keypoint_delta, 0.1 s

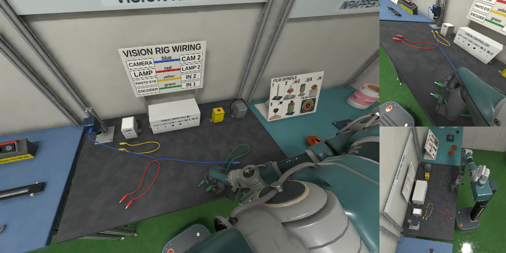R 89 648 190, -25 94 -21, -64 0 77, 10, tips 18 29 106, 18 65 107, 6 44 74, -10 40 66, -22 39 60. Base. Camera 691, 0 77 64, 100 0 0

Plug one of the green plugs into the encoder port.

R497509498504503508510503500t500502499i501498499m500500499r500500499l501500499 B500500500
